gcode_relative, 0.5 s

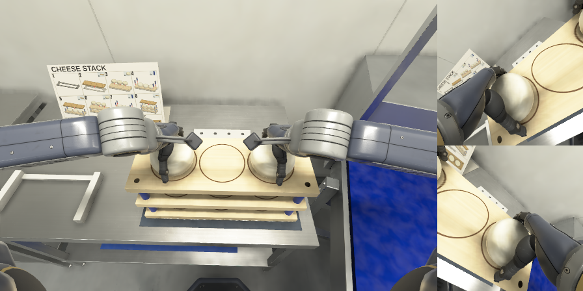R 423 -139 254, -4 0 -100, 100 6 -4, 96, tips 15 -25 116, 21 119 116, 4 119 118, -13 120 114, -28 113 95. L 431 119 252, -3 1 -100, -99 11 3, 96, tips 16 25 115, 21 -118 116, 4 -119 117, -12 -120 114, -28 -115 94. Base. Head 0 52. Camera 109 0 706, 62 0 -78, 0 -100 0

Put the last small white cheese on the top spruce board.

T1 G91 G1 X8.6 Y-15.8 Z35.0 A0.0 B0.0 C-0.2 S96.0
T1 M100 (thumb) 0.0 -1.9 -1.4
T1 M100 (middle) 0.0 2.0 -2.0
T1 M100 (ring) 0.1 2.4 -2.2
T2 G91 G1 X2.2 Y19.1 Z44.1
T2 M100 (thumb) 0.1 3.2 -2.3
T2 M100 (index) 0.0 -2.5 -2.0
T2 M100 (middle) 0.0 -3.2 -2.5
T2 M100 (ring) 0.0 -2.5 -2.0
T2 M100 (little) -0.4 -1.7 -1.9
